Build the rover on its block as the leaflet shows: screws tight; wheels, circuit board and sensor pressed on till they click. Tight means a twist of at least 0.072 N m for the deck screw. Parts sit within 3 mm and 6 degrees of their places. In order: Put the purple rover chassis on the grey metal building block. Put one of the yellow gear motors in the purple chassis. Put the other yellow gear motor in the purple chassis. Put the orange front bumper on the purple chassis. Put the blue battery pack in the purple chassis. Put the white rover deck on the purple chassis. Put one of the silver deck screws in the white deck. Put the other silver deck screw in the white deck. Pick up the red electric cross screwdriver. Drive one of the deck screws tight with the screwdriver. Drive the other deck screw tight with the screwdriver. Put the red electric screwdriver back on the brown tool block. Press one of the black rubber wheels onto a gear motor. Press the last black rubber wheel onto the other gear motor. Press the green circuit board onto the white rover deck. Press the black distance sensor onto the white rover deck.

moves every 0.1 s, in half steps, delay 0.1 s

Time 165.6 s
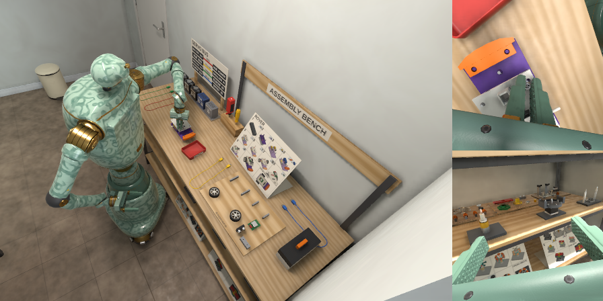C548 R402826429599507507509481402110e328761392 L444777538498599484401500511008e426707615

L497506503
L495504504
hold
L496504506
L497506508
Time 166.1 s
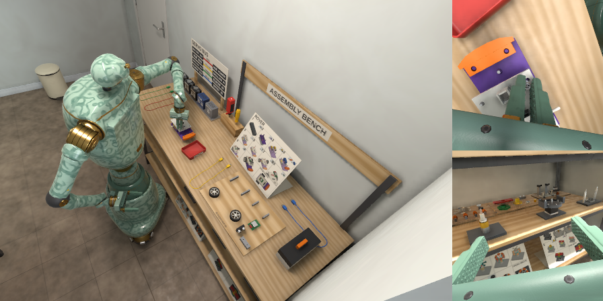C548 R402826429599507507509481402110e328761392 L444777538498599484401500511008e425707615

hold
L500504506
L501504504
L503506501
L502506499
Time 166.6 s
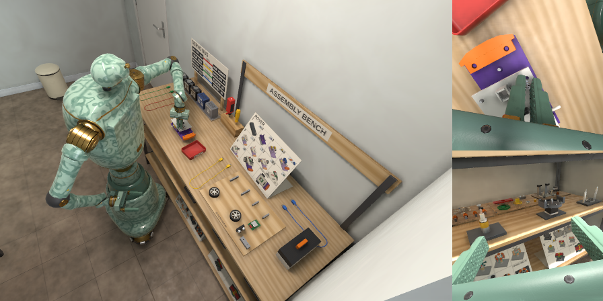C548 R401826429599507507509481402110e328761392 L444777539497599484401499511008e425707616

L503504497
L502504495500502500500
L503504497500504500500
hold
L501504497500496500500
